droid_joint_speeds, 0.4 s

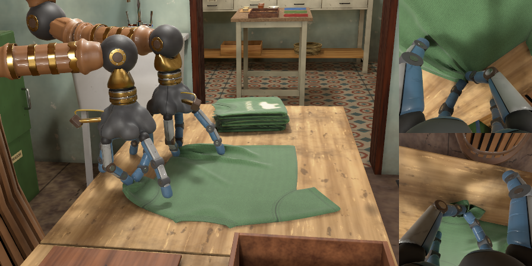R joints 0 -18 -10 108 -5 -89 -39, 404 -175 24, 3 -3 -100, 67 74 0, 0, tips 0 -12 174, 116 0 176, 0 7 172, -116 0 177. L joints -25 0 -5 91 -1 -89 112, 489 12 18, 4 0 -100, -13 -99 0, 1, tips 0 12 174, 115 0 177, 0 -8 173, -118 0 176. Torso joints 604. Camera 611 -1205 500, -5 94 -34, 100 4 -3

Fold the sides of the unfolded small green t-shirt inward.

[0.05, 0.02, -0.02, 0.17, 0.04, -0.20, -0.18, 1.00, 0.000, 0.000, 0.000, 0.000, 0.000, 0.000, 0.000, 0.000, 0.000, 0.000, 0.000, 0.000, 0.01, 0.04, 0.01, 0.06, 0.02, -0.14, -0.13, 1.00, 0.000, 0.000, 0.000, 0.000, 0.000, 0.000, 0.000, 0.000, 0.000, 0.000, 0.000, 0.000, 0.001]
